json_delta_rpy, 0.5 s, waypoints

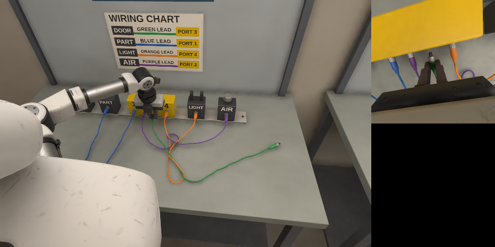R 812 -13 56, 21 0 -98, 0 -100 0, 13. Base. Camera 59 -272 762, 71 11 -70, 13 -99 -3

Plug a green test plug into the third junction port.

{"arm": {"position": {"x": 5.0, "y": -2.0, "z": 0.3}, "rotation": {"roll": 0.0, "pitch": 0.0, "yaw": -0.1}, "grip": 0.00}}
